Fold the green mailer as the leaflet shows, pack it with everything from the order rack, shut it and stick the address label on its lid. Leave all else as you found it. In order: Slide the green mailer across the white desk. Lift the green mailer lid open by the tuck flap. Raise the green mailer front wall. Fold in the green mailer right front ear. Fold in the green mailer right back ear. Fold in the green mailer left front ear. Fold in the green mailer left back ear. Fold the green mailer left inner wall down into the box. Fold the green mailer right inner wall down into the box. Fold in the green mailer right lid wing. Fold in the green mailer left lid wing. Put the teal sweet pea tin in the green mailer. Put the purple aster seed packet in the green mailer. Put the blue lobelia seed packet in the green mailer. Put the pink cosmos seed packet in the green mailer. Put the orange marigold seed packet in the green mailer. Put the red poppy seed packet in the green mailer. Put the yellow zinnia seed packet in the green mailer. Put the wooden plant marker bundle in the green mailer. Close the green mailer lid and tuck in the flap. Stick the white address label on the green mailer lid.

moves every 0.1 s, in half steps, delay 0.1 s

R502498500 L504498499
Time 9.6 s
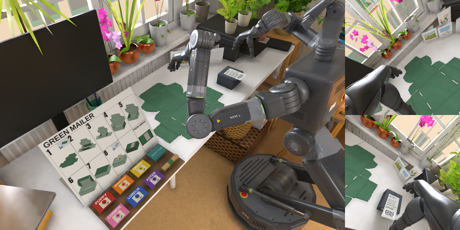C544 R588651526501600500436501577096t515488623i521606624m504606625r487607622l472604602e657628560 L508642465500600500564500423096t515512623i521394624m504394625r487393622l472396602e519654398

B500504501
B499513505
R502498498 L500498498 B497525511
B495538517
B494549521
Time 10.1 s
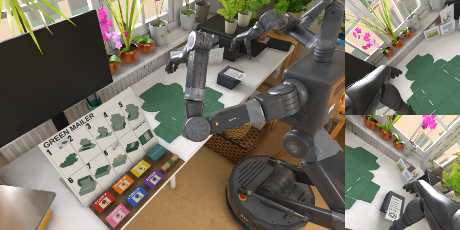C544 R580651519500600499434501575096t515488623i521606624m504606625r487607622l472604602e647628553 L502642455500600500566500425096t515512623i521394624m504394625r487393622l472396602e513654388

B494556523
B494559524
B493559525
B493555523
B494549521
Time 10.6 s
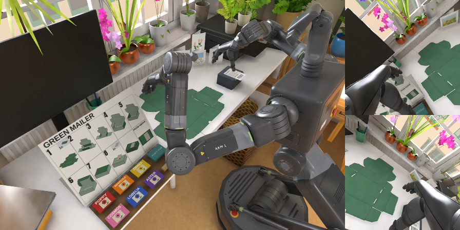C544 R554651492501600500428501570096t515488623i521606624m504606625r487607622l472604602e623628536 L481642423501600500572500431096t515512623i521394624m504394625r487393622l472396602e501654362

B496541517
B497530513
B498516507
hold
hold
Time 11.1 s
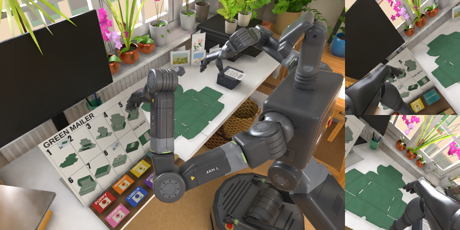C544 R541651476501600500425501566096t515488623i521606624m504606625r487607622l472604602e605629520 L471642403501600501575500434096t515512623i521394624m504394625r487393622l472396602e492654340

hold
hold
hold
hold
hold
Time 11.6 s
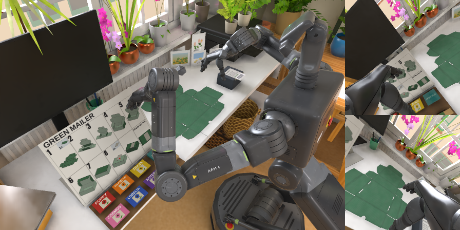C544 R541651476501600500425501566096t515488623i521606624m504606625r487607622l472604602e605628520 L471642404501600500575500434096t515512623i521394624m504394625r487393622l472396602e492654340

hold
hold
hold
hold
hold
R501502496496500501500
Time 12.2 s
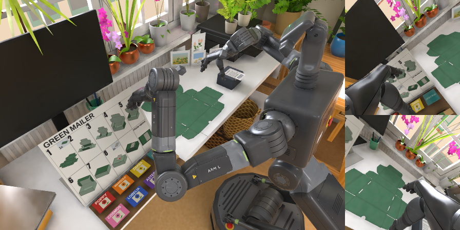C544 R542651476501600500425501566096t515488623i521606624m504606625r487607622l472604602e605628520 L472642404500600500575500434096t515512623i521394624m504394625r487393622l472396602e492654340

R500506490490500500500
R499512480484498501500e502508502
R499518472476498500500e505508503
R500522462470500501500e507514505
R500526451459500499500e507522505
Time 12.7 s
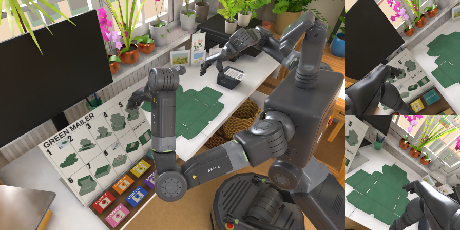C544 R541654471501599485425511565096t515488623i521606624m504606625r487607622l472604602e605631521 L472642404501600500575500434096t515512623i521394624m504394625r487393622l472396602e492655340

R498524441451502498500e507524505
R501524433442504495500e509528507
R503520422434508495500e511532506
R504510416428512492500e513534506
R506500412419516487500e515538506
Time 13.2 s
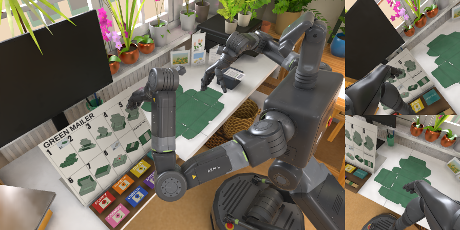C544 R541659452503581441429543556096t515488623i521606624m504606625r487607622l472604602e608637522 L472642404501600500575500434096t515512623i521394624m504394625r487393622l472396602e492655340

R506484414412520482500e517540505
R502470416405524477500e521542505
R498454427400530472500e523544504
R492440440393536463500e525546504
R483428460389538455500e525550504
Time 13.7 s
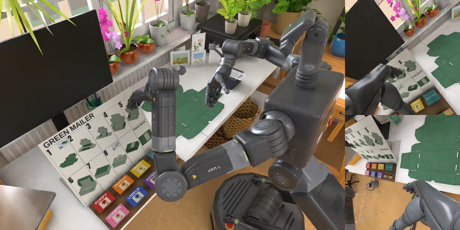C544 R540650432495517402451585517096t515488623i521606624m504606625r487607622l472604602e612647523 L472642404500600500575500434096t515512623i521394624m504394625r487393622l472396602e492654340

R473420484387540452500e527548502
R463416506383544444500e529548501
R460418529385542440500e531544501
R459424547384540436500
R461434561384536436500e530536499
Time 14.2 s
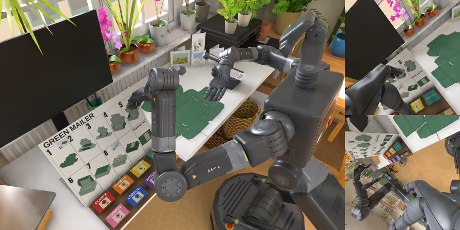C544 R530628435453445431486582444096t515488623i521606624m504606625r487607622l472604602e618657523 L472642404501600500575500434096t515512623i521394624m504394625r487393622l472396602e492654340

R465448571381532432500
R471468580383528432500
R474490585383526432500
R476514589385526432500
R480538588388526433500
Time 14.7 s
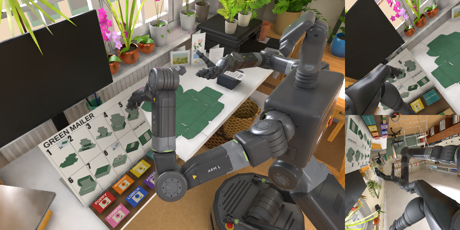C544 R520623456411454504492506400096t515488623i521606624m504606625r487607622l472604602e625663523 L472642404501600500575500434096t515512623i521394624m504394625r487393622l472396602e492654340

R490558585390526435500e526524498
R499576577394528436500
R507590570398528438500e526518498
R517598556407530440500e526516496
R528606548412532444500e526514496
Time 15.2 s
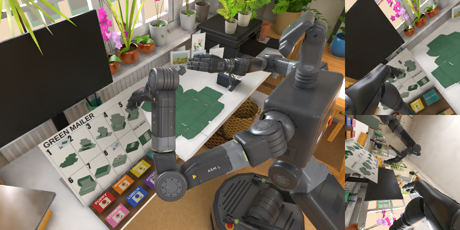C544 R519641474408517536461444426096t515488623i521606624m504606625r487607622l472604602e630667523 L472642404501600500575500434096t515512623i521394624m504394625r487393622l472396602e492655340

R538606536420532446500
R547606529427534449500e522514496
R552598520435534452500
R557590513442534455500e516508497
R558580507451530460500
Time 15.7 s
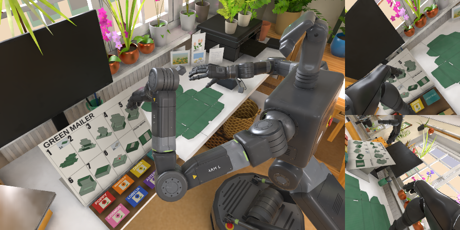C544 R531670481440576526420442486096t515488623i521606624m504606625r487607622l472604602e637672521 L472642404500600500575500434096t515512623i521394624m504394625r487393622l472396602e492654340

R560572504457530462500e514502500
R557562501464528465500
R551550500471524470500
R544542499478520475500
R538532498483516481500
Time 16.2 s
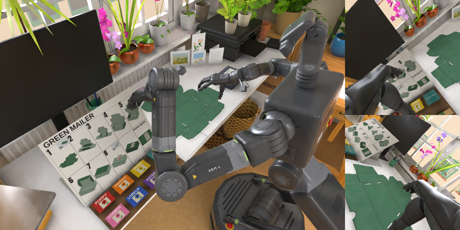C544 R544686481467594511408466519096t515488623i521606624m504606625r487607622l472604602e640673521 L472642404501600500575500434096t515512623i521394624m504394625r487393622l472396602e492654340

R530522497487512484500
R520512499492508489500
R512506500
hold
hold
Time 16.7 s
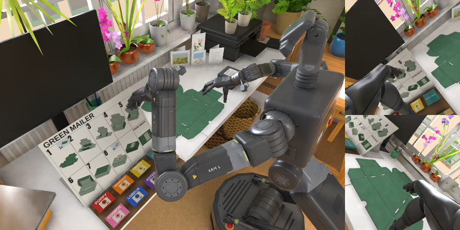C544 R548690481476597507407475527096t515488623i521606624m504606625r487607622l472604602e641674520 L472642404500600500575500434096t515512623i521394624m504394625r487393622l472396602e492654340

R502498500500500500500
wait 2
Ri499500500m500493500r500499500
Ri497500500m500467494r500480501l501492504
Ri495500500m501445473r501448487l503463506
Rm502450457r502438457l507439486
Ri497500500m502474462r502460447l506448460
Rm501493479l504475456
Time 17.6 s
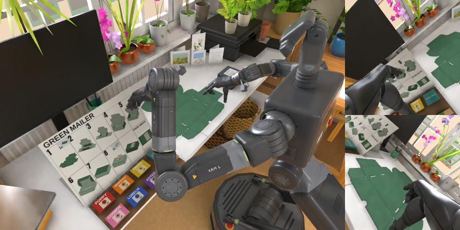C544 R548690481476597507407475527072t515488623i516604624m505547590r489544593l477550599e641674520 L472642404500600500575500434096t515512623i521394624m504394625r487393622l472396602e492654340

Rm500498493r501499488l500497475
Rm500499495r500500498l501500492
R502500500t500502501i500497501m500500496r500500497l500500495 L505500503500502500500r500502500l500501501
R503506495500502500500t500503501i500494502e496500501 L514512524500512500500t500494502i500503501m500502500e501498494
R507514491500506500500t500511503i500485504m500500497r500500497l500500497 L526526546500526500500t500498501i500502501r500502500e502494488
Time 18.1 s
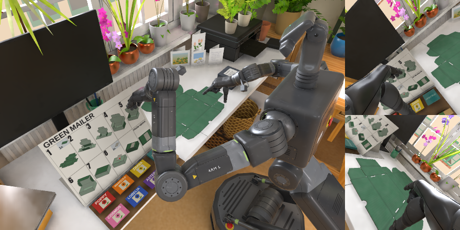C544 R548690481476597507407475527070t515489623i515604624m506544575r490540567l479539561e641674520 L472642404501600500575500433096t515512623i521394624m504394625r487394622l472396603e492654340

R508518487500508500500t500504501i500495501m500500499r500500499 L532538560500534500500t500493502i500504501m500502500r500502500l500501501e503490483
R508520485500508500500t500504500i500499499m500500501 L532540562500536500500t500483503i500509502m500506500r500503500l500502501e502492488
R506520485500508500500t500501499i500504498m500500501 L532542562502536500500t500499500i500499500m500501500
R506520487500508500500t500505499i500501498 L532542560502536502500t500493501i500499500m500502500r500503500l500502501
R506520487500508500500i500497498 L532542560502536500500t500507498i500493498m500502500
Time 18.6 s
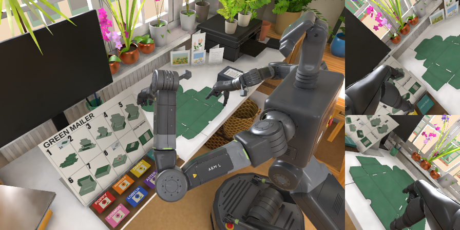C544 R550694478476597509409475532057t515497624i515593627m506544574r490540566l479539559e639678518 L478652418501600500554499416085t515501626i521403627m504398625r488398622l472401605e492655339

R506522485500508500500t500506500 L534542559500536500500t500503499i500499499m500504500r500503500l500501500
R506520487500508500500t500505498i500493491 L534544557500534500500i500499499
R506520487500506500500t500507493 L534544557502534502500t500499499i500499499m500504500r500504500l499500500
R506520489500506500500t500506493i500496492 L532544560502534500500i500497498l499498499
R506520487500508500500t500505491i500496492 L532546562500536500500t500497500i500499498m500503500r500503500l499499500
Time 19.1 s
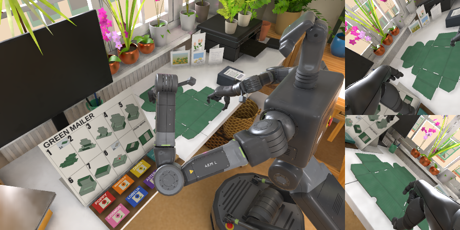C544 R550699475477597510411475537043t516506622i515585619m506544574r490540566l479539559e637682515 L485662431500600500530500405085t515504625i521405627m504403625r488402622l473405607e492660346

R506522487500508500500t500505491i500496493 L533544563500536500500t500496501i500496499r500502500
R504518487500508502500t500505492i501496493 L533544563500536502500t500483501i500502500m500505500r500502500l499500500
R505512493t500506494i500496496 L532540562502536500500t500498500i500499499m500503500r500502500l500501500
R503504495t500503499i500499500 L532542562502536500500t500501499i500504499m500503500r500503500l500502501
Rt500508499i501492498m500500498r500500499l500501499 L532542562502534500500t500502499i500498499r500503500
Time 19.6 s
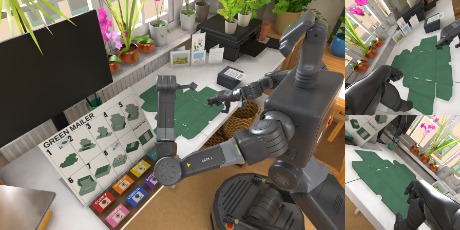C544 R551704472477597511413475543030t516516608i516578608m506544574r490540566l479539559e637687512 L493674447501600500498500400073t515494625i521404626m504408625r488406621l472406607e493668360

Rt500501498i500499499m501500500r500500501l500501500 L532546560500532502500t500486500i500504501m500505500
Rt501505497i501495497m500500499r500500499 L531554554500530502500t500501500i500503500m500501500
Rt500498499i499503500m500500501r500500501 L528562548500528500500i500502500m500499500
Ri500502501 L528568544502526500500i500500499
L530568544502526500500i500501499
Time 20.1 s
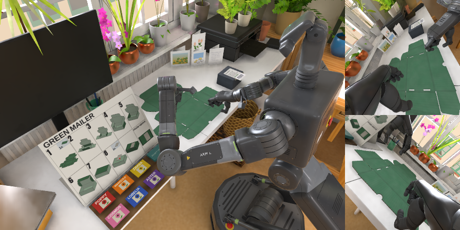C544 R551704472477597511413475543023t516520606i517573606m506544573r490540565l478539559e637687512 L499685460500600500475500403070t515494625i521408626m504410625r488409621l472407608e495673369

L529568542500526500500
L525566542500526500500
L525568542500524500500
L525566540502524502500
L517542528502516502500
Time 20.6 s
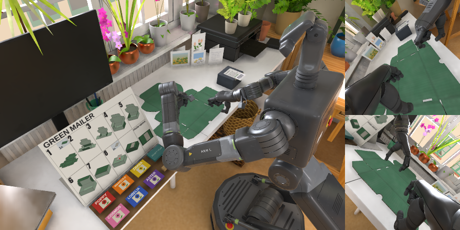C544 R551704472477597511413474542027t516518607i516576608m506544574r490540566l478540559e637687512 L506704471501600500453500412073t515497625i521409625m504409625r488409621l472407608e501680380

L508516511
hold
hold
hold
hold
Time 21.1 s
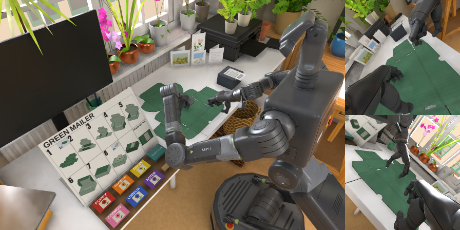C544 R551704472477597511413474542027t516518607i516576608m506544574r490540566l478540559e637687512 L507707474500600500449500414073t515497625i521409625m504409625r488409621l472407608e502681381

hold
L502496498
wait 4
L500508500
L502520500
L502528502498500498500
L502528502
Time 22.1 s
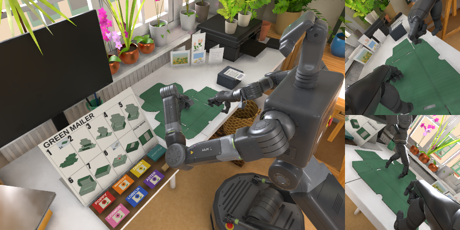C544 R551704472477597511413474542027t516518607i516576608m506544574r490540566l478540559e637687512 L508710474500600500449500414073t515497625i521409625m504409625r488409621l472407608e502682381

L502522500
L502522498
L499518496
L499516496m500497501
L499514494
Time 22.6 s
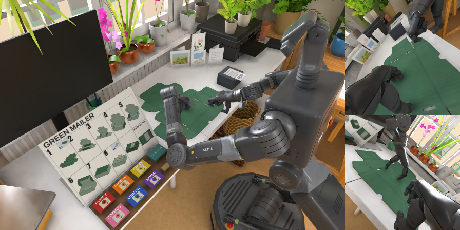C544 R552704472477597511413474542027t516518607i516576608m506544574r490540566l478540559e637687512 L508711475501600500449500414073t515498624i521409625m504411624r488409621l472407608e503682381

hold
L499512496m499496501
Lt500499500
Lm499496502
Lm499495502
L499510496t500498500
hold
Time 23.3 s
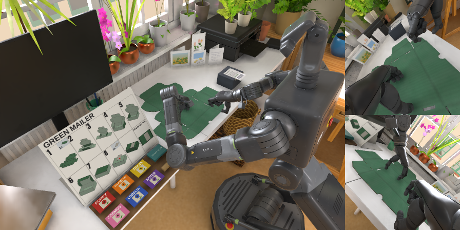C544 R551704472477597511413474542027t516518607i516576608m506544574r490540566l478540559e637687512 L508711474501600501448501414073t515497624i521409625m504411625r488409621l472407608e503683381

Lm499494501
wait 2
R493508497497508492500
R487518494494514487500 Lm499494501
R480524491491520481500
R481526493491520481500
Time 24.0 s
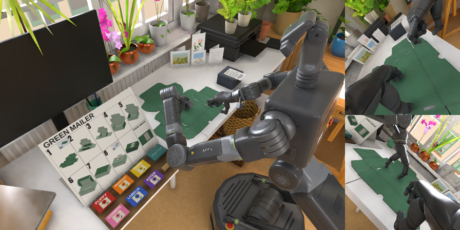C544 R550706472481598510414479547027t516518607i516576608m506544574r490540566l478540559e633689510 L508711474501600501448501414072t515497624i521409625m504410625r488409621l472407608e503683381

R483524495491518485500
R487524496494514489500e471508485 Lt500500501m499494501
R493520497497508492500
R500516498 Lm499493501
R502512500 L502512498
